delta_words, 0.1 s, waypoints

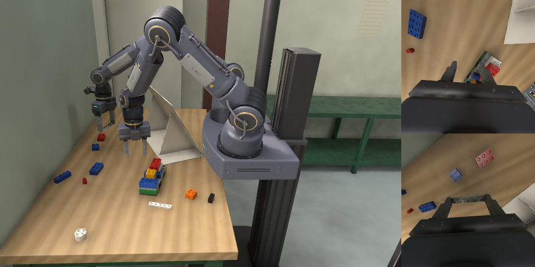R -401 522 1142, 0 100 0, 33 0 94, 79. L -224 538 926, 0 100 0, 94 0 33, 53. Base. Camera 1439, 2 43 90, 100 -4 0

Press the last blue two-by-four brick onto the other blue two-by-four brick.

R near 1 close 10 L left 40 away 10 ccw 14 open 8 B500500500
